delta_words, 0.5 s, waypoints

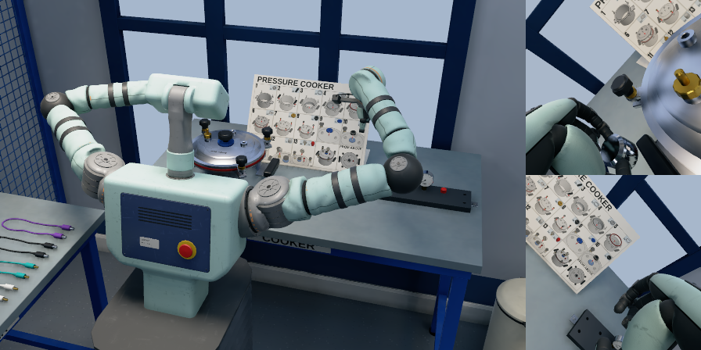R 273 780 1527, 0 100 0, 29 0 96, 19, tips 13 17 91, 14 62 91, 5 36 63. L -273 883 1723, 0 100 0, -29 0 -96, 15, tips 15 -20 91, 14 -56 92, 6 -38 53. Base. Camera 1924, -1 52 85, 100 1 0

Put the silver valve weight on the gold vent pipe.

R right 1 close 1t500500500i500500500m500500501 L right 83 up 44 near 25 tipaway 0 close 14t500492497i502510496m500500500 B500500500
